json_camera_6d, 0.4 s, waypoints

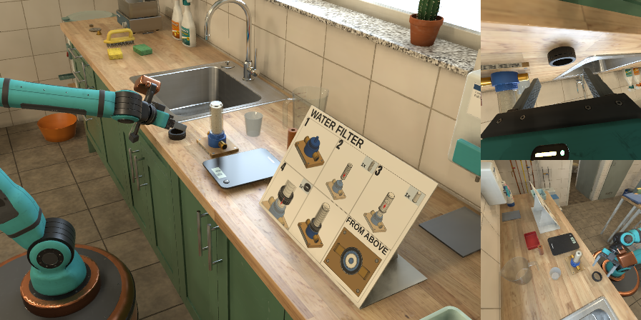R -225 -119 1623, 47 16 87, -82 -29 50, 83. Base. Camera 771, 0 -87 -50
{"arm": {"position": [-0.225, -0.119, 1.623], "rotation": [-0.330, 0.944, 0.005, -0.817, -0.288, 0.501], "gripper": 0.083}, "base": [0.000, 0.000, 0.000]}

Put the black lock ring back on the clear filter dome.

{"arm": {"position": [-0.213, -0.095, 1.669], "rotation": [-0.309, 0.951, -0.008, -0.842, -0.269, 0.467], "gripper": 0.078}, "base": [0.000, 0.000, 0.000]}
